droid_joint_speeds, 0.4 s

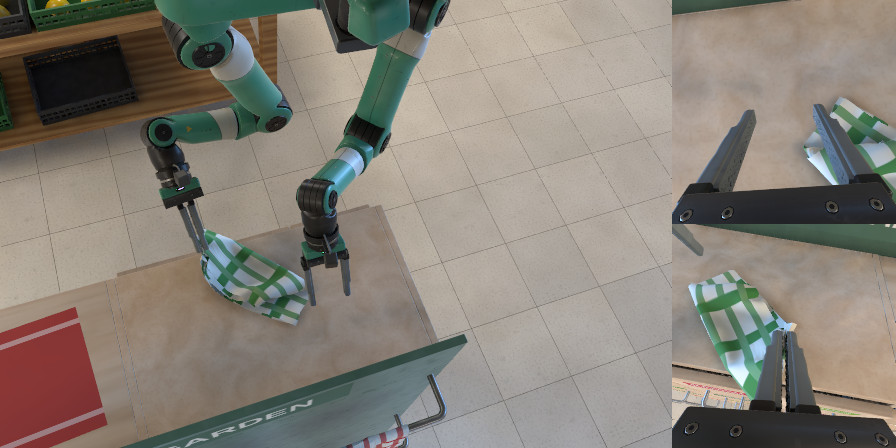R joints 80 -31 137 -125 100 -77, 211 -273 1228, 79 14 -59, 17 -99 0, 3. L joints -44 17 99 158 95 42, 369 -36 1199, 50 3 -87, 6 -100 0, 64. Torso joints 621. Base. Camera 810 -250 2488, -41 19 -89, 27 96 8

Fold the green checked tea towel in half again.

[0.49, -0.01, -0.31, -0.02, 0.21, -0.54, 1.00, 0.00, 0.00, 0.00, 0.00, 0.00, 0.00, 0.19, 0.000, 0.000, 0.000, 0.000]
